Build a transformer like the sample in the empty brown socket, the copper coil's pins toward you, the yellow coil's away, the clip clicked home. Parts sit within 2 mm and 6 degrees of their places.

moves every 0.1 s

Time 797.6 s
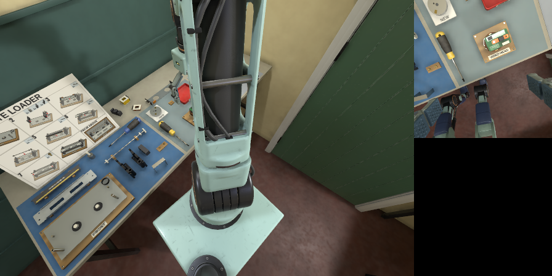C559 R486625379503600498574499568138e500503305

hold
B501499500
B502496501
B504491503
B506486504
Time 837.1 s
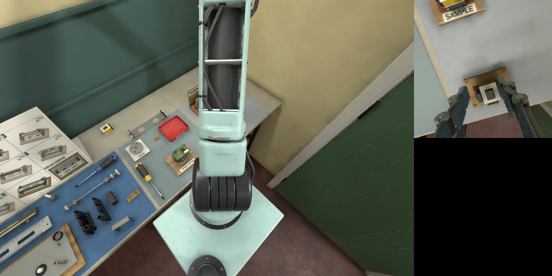C559 R520664387503600499576499565051e504519335

R461473495499514500500
R454482495499516500500
R451487496499517500500
R450494496499516500500
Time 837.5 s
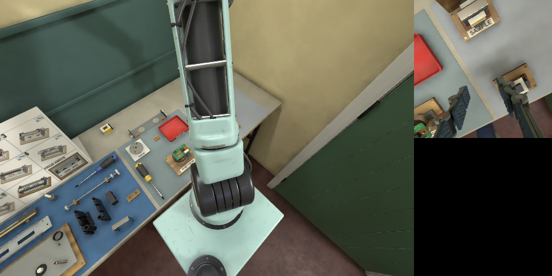C559 R502655384502600497589499545051e492514326

R450499497500516500505
R449500497500516500500
R450499499500515500500
R449499501500515501497
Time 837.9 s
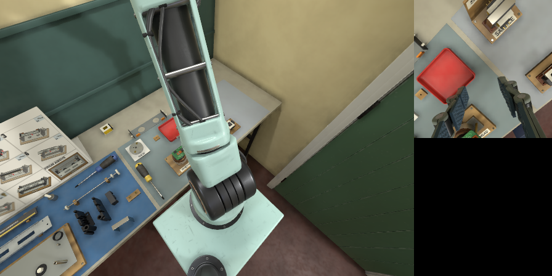C559 R480654382502600497597498523056e480515323

R451500502500515501500
R451499501500515501500
R450499501500514501500
R450500501500514500500
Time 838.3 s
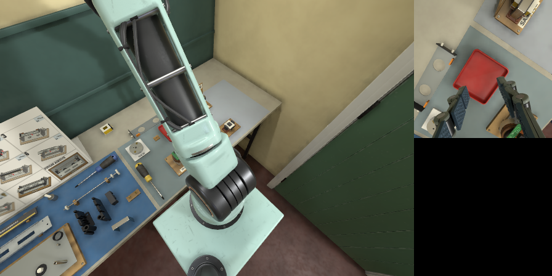C559 R459654381501600496600499500053e468518320

R450501501500514500500
R450502501500514501504
R451503500501514501500
R451502501501513500500
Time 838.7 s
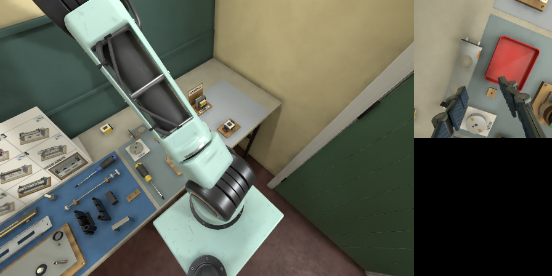C559 R437655381501600496598499479057e456525318

R449500501500512500497
R450501499500512501500
R452502496500513501500
R452505496501512501500
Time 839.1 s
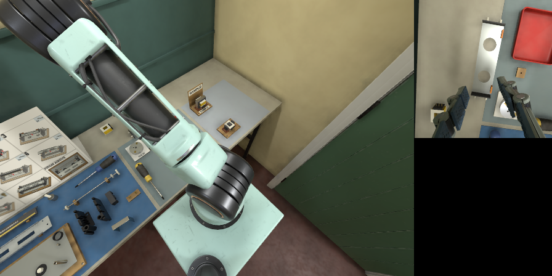C559 R415655379500600496592498460054e445533315

R451508497501511501500
R451510498500510501500
R451511498500509501500
R451513498500509501500
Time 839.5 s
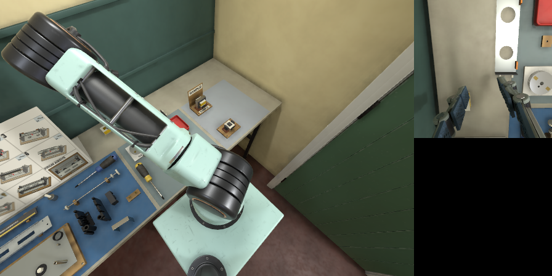C559 R396658377500600496585498448054e435546315

R452516496500510501500
R459524495501510501500
R465530493501510501500
R477529494500508501500
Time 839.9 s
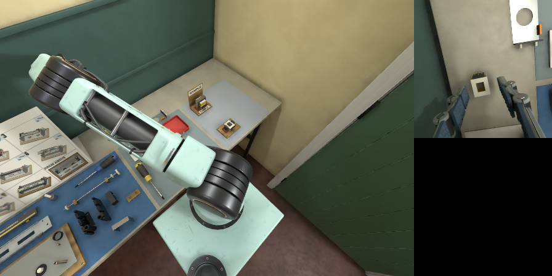C559 R374669374499600497575498434054e428565317

R489523496500504501500
R496512499
R499504500
hold
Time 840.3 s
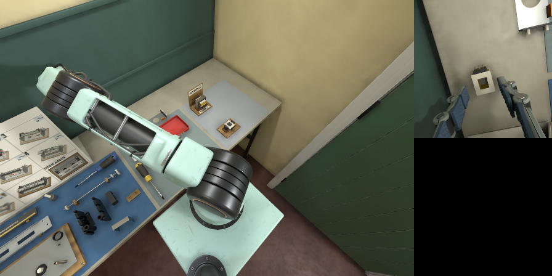C559 R371675372499600497572499431054e427571317

hold
R501502500500501500503
R501505500500501500496
R502509500
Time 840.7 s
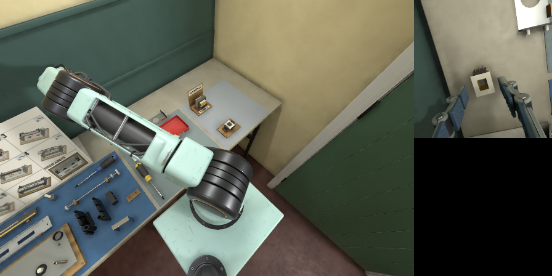C559 R372676372498600497572499431056e427571317

R502511500
R501512500
R500511500
R499509500
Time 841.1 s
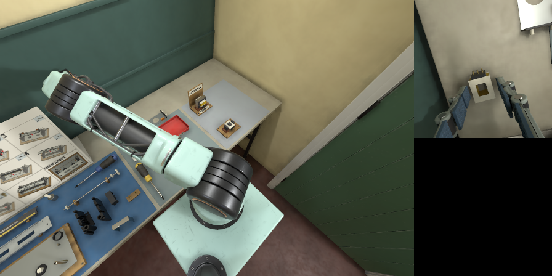C559 R372681372499600497572499431050e427574318

R500506501
R500503501
hold
hold
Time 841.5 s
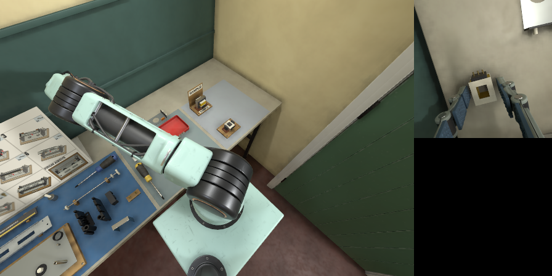C559 R372683373498600497572499431050e426575318

R500500500500500500477
hold
hold
hold
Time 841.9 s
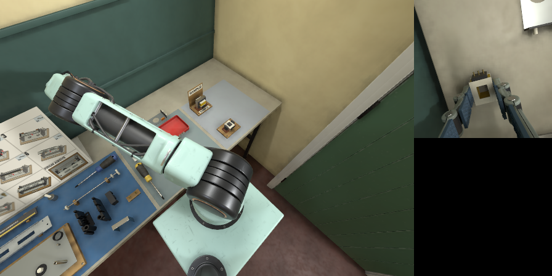C559 R372683373498600497572499431036e426575318

hold
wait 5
R501489500500499500500
R503477500500498500500e500482493
R507466499500496500500
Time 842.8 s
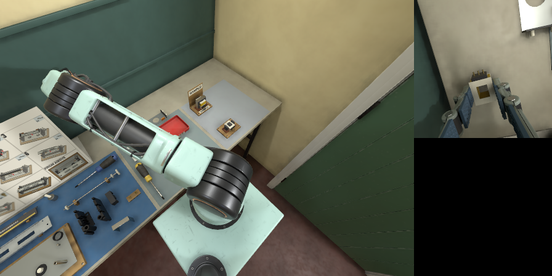C559 R373678373498600497573499432035e427571317

R513462499500494500500
R524465500500492500500
R534472501500491499500
R539478502500491499500
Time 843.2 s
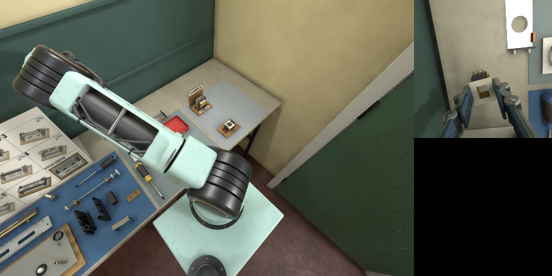C559 R380665373498600497579500439035e431553313

R541481502500492499500
R543484502499492499500
R544486502499491499500
R544489502500490499500
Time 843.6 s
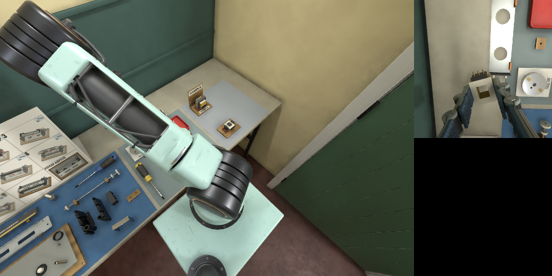C559 R399657375498600497587500450035e439538312

R544491502500490499500
R545494501500490499500
R546496500500489499500
R545497499499489499500
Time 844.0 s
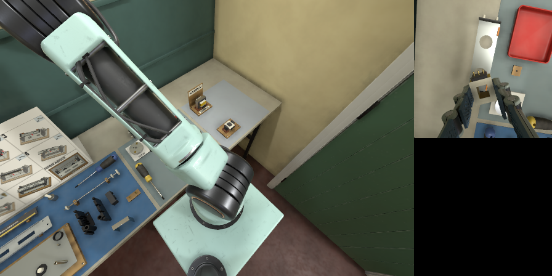C559 R422654376499600497594500467035e449528313

R545497500499488499500
R545498500500488500500
R546498500500488500500
R545498499500488499500
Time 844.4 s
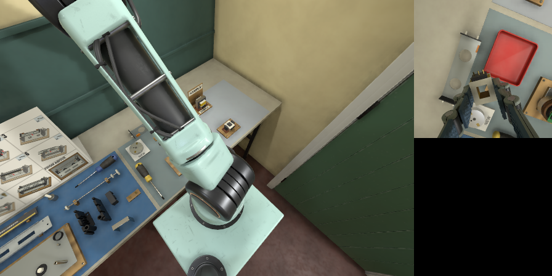C559 R442653377500600497599500485035e460520315

R544499499500488499500
R544499499500487499500
R545499498499487500500
R545499498499487500500
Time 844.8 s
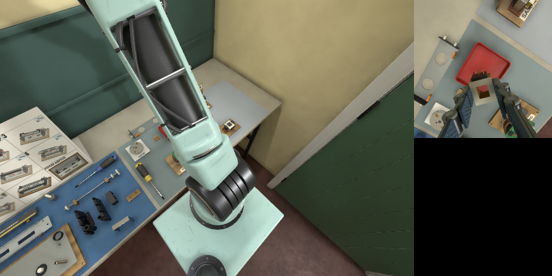C559 R461653377501600497600500504035e471515317

R546499498500487499500
R546499499500487499500
R545500499500487499500
R545500500500487500500
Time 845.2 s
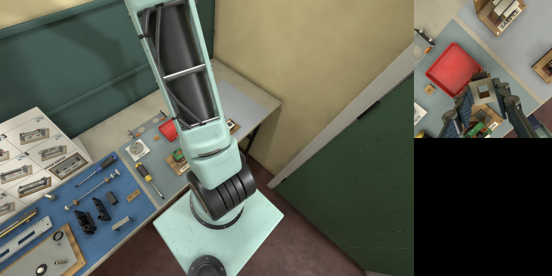C559 R481652378502600497597499524035e482512319

R545499500500487500500e520498503
R545500500500487499500
R544502500500487499500
R545506500499487499500
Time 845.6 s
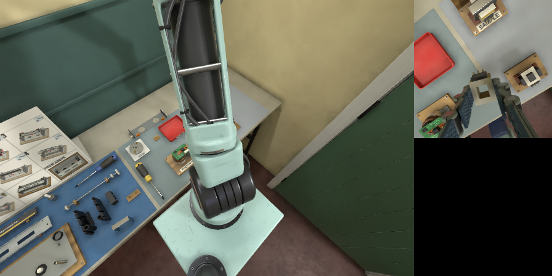C559 R501652378502600498590499543035e492511321

R545509500500488500500
R544513501500488500500
R542517502500487499500
R536524505500488499500
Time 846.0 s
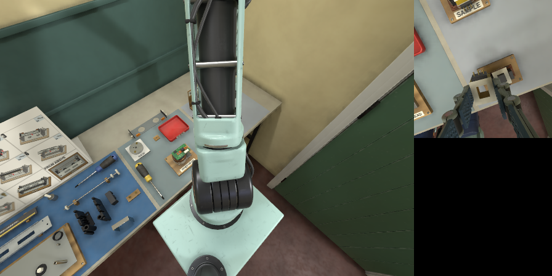C559 R517657379502600497582500558035e502514328

R528529506501490500500
R518526505501493500500
R509520503
R502510501500499499500
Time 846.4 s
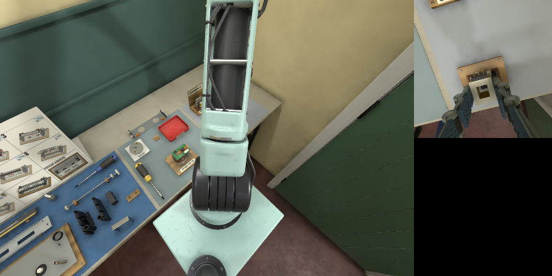C559 R527669382503600498573500568035e509521337

R500503500
hold
hold
hold
R501500500
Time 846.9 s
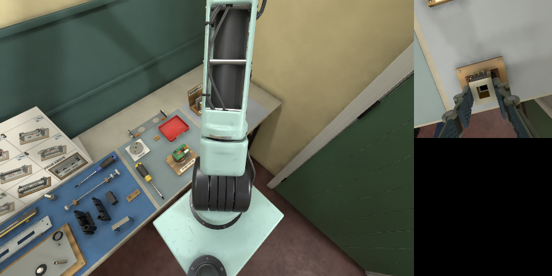C559 R528670382503600498573499568035e509522338

R501501500
hold
R500501500
R500501500
